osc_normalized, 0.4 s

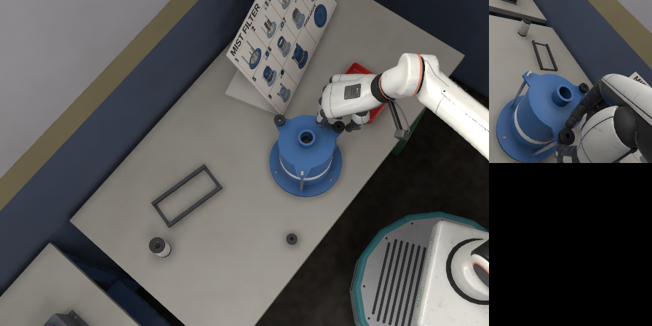R 505 -225 1054, 2 0 -100, 99 17 2, 17, tips 22 40 177, 22 94 178, 9 62 105, -14 57 94, -31 55 84. Camera 474 298 2308, 18 -27 -95, -95 -29 -9

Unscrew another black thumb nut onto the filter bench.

[0.000, 0.000, 0.000, 0.000, 0.000, 0.000, 0.87, 0.001, 0.030, 0.000, 0.002, -0.038, 0.001, 0.000, 0.000, 0.000, 0.000, 0.000, 0.000, 0.000, 0.000, 0.000]
